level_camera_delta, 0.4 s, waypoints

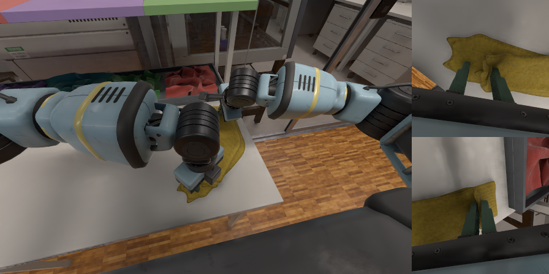R 60 377 426, -13 82 55, -19 -57 80, 6. L -11 387 154, 1 100 1, 65 -1 76, 36. Base. Head -12 52. Camera 1203, 0 78 62, 100 0 0

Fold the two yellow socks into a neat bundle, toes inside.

R500504496476500494501 L499503500499500501499 B500500500
